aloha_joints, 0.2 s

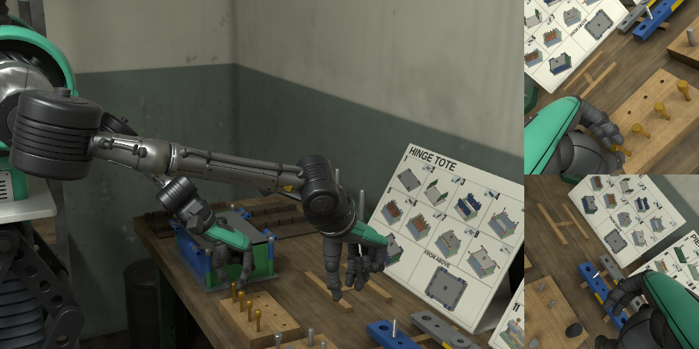R joints 48 90 -63 82 120 -47 -48, 437 -534 204, 0 0 -100, 90 43 0, 32, tips 15 23 125, 24 70 125, 7 70 125, -10 40 66, -21 38 59. L joints 49 -9 -89 75 13 -78 79, 380 -206 68, 0 0 -100, -99 17 0, 6, tips 15 -36 125, 24 -56 126, 6 -57 126, -10 -40 65, -21 -39 59. Torso joints 419. Base. Camera -39 -1276 664, 39 87 -31, 91 -41 0
[0.860, -0.149, -1.551, 1.309, 0.222, -1.364, 1.386, 0.06, 0.015, -0.036, 0.125, 0.024, -0.056, 0.126, 0.006, -0.057, 0.126, -0.010, -0.040, 0.065, -0.021, -0.039, 0.059, 0.838, 1.575, -1.094, 1.424, 2.097, -0.814, -0.842, 0.33, 0.015, 0.023, 0.125, 0.024, 0.070, 0.125, 0.007, 0.070, 0.125, -0.010, 0.040, 0.066, -0.021, 0.038, 0.059, 0.419, 0.000, 0.000, 0.000]

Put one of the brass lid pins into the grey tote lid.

[0.871, -0.142, -1.535, 1.338, 0.232, -1.390, 1.375, 0.00, 0.016, -0.044, 0.122, 0.023, -0.052, 0.124, 0.006, -0.052, 0.124, -0.010, -0.040, 0.062, -0.020, -0.039, 0.057, 0.838, 1.575, -1.094, 1.424, 2.097, -0.814, -0.842, 0.33, 0.015, 0.024, 0.124, 0.024, 0.070, 0.125, 0.007, 0.070, 0.125, -0.010, 0.040, 0.066, -0.021, 0.039, 0.059, 0.419, 0.000, 0.000, 0.000]
